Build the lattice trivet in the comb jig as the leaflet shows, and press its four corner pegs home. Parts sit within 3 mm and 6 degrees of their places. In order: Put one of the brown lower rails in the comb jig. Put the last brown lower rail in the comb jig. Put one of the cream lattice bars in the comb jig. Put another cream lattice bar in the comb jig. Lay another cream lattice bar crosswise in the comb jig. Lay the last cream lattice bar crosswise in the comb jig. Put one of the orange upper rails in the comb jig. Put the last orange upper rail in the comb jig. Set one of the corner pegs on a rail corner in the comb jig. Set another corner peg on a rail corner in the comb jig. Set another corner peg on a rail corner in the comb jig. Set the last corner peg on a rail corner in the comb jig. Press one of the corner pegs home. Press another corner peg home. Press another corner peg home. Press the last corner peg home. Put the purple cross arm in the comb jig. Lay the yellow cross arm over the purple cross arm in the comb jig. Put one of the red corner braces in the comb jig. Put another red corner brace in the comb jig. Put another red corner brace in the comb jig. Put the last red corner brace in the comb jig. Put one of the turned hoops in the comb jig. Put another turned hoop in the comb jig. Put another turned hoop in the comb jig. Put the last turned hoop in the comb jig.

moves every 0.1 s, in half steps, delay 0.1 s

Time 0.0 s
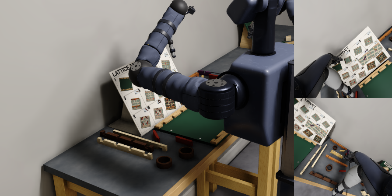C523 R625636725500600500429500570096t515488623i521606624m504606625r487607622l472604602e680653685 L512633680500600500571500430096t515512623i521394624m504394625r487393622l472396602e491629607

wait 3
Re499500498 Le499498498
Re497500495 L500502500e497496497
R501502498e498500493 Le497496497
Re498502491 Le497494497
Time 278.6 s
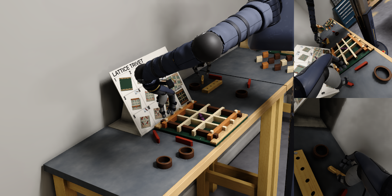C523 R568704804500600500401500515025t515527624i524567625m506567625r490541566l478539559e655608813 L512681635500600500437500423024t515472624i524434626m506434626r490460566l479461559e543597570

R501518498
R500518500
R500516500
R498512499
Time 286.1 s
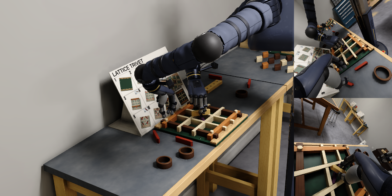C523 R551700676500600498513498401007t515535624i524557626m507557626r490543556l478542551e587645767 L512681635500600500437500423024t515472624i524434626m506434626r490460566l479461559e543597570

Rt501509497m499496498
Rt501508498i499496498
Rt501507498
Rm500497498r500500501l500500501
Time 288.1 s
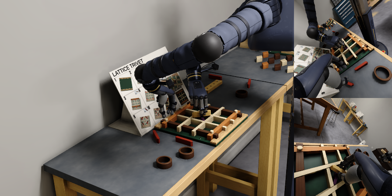C523 R551701676501600496512496401007t515535624i524557625m506557625r490543556l478542551e587646767 L512681635500600500437500423024t515472624i524434626m506434626r490460566l479461559e543597570

R502500501500498500500t501508497i499495498m500496498
R502502501t501507498i500496498l501500500
R500504500m500497499r500500501l501500501
R500504500t501509498m499496499
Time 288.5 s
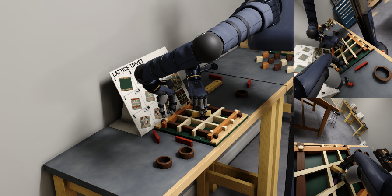C523 R551701676502600496514496401008t515534624i523557626m507557625r490543556l478542551e587646767 L512681635500600500437500423024t515472624i524434626m506434626r490460566l479461559e543597570

R500504500t501512496i499495498m499495498
R500504500r500500499
R500504500t501511497l500500499
R500506500
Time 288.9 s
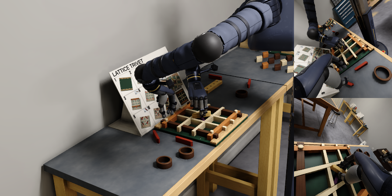C523 R551702676502600496514496401007t515535624i524557625m506557626r490543557l478542552e587646766 L512681635500600500437500423024t515472624i524434626m506434626r490460566l479461559e543597570

Rt501512496i499494498
R502504501t501512496
R502504501t501511496
R499504502t501510497
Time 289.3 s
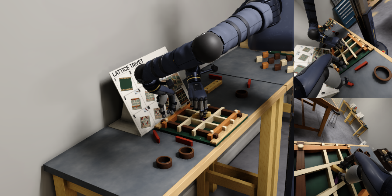C523 R551703676502600496514496401007t515535624i524557625m506558626r490543556l478542551e588647766 L512681635500600500437500423024t515472624i524434626m506434626r490460566l479461559e543597570

R500504500
R500504500t501512496
hold
hold
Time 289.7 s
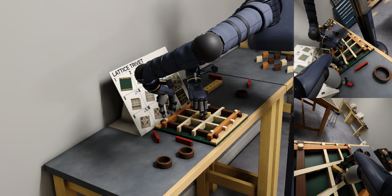C523 R551704676502600496513496401007t515535624i524557625m506557625r490543556l478542551e588647766 L512681635500600500437500423024t515472624i524434626m506434626r490460566l479461559e543597570

hold
hold
Rt501506498i499497499m500497498
R500502500t500501500i500499500m500499500
R500500500t500498500i500502500m500502500
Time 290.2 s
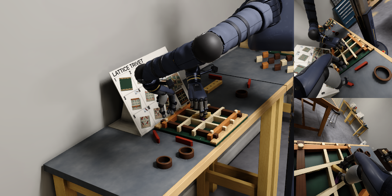C523 R551704676502600496513496401007t515535624i524557625m506558625r490543556l478542551e588647766 L512681635500600500437500423024t515472624i524434626m506434626r490460566l479461559e543597570

Rt500497500i500503500m500503500
R499498502t500496500i500504500m500504500
R500496500t500495500i500506500m500506500r500499502l500499501
R500494500m500504500r500497504l501497503
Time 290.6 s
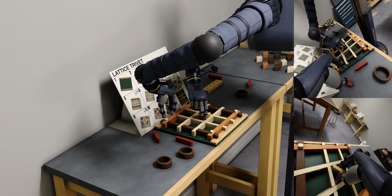C523 R551704676502600496514496401013t515532624i524560625m506561626r490543556l478542551e588647766 L512681635500600500437500423024t515472624i524434626m506434626r490460566l479461559e543597570

R502492501t500499500r500499505l500499504
R502486501i499501500r500499503l501499503
R500482500r500501504l501500506
R500480500
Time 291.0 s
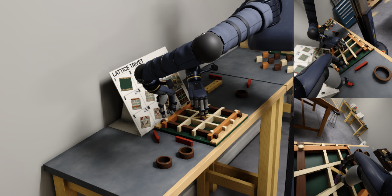C523 R551702676502600496514496401021t515529624i524565625m506565626r490541560l478540554e588646767 L512681635500600500437500423024t515472624i524434626m506434626r490460566l479461559e543597570

R500480500r500501503
R500480500r500500502
R500482500
R500488500r500499501
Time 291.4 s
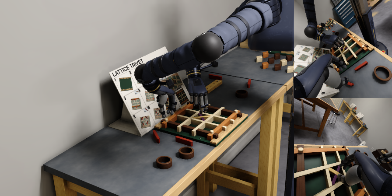C523 R551697676502600496514496401020t515529624i523565625m506565626r490542564l479540559e587645768 L512681635500600500437500423024t515472624i524434626m506434626r490460566l479461559e543597570

R500494500r500499501
R500496500
Rr500499501
hold
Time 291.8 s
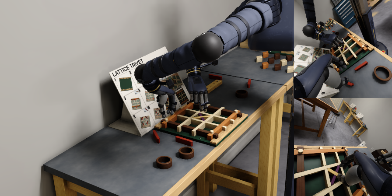C523 R551695676502600496514496401020t515529624i523565625m506565626r490541565l479540559e586645768 L512681635500600500437500423024t515472624i524434626m506434626r490460566l479461559e543597570

hold
R508500508500504500500t500498500i500502500m500502500e505494512 L499500502500502500500t500501501i500499500m500499500
R516498519500510500500 L497502503500504500500
R525500536500520500500 L496506507500508500500
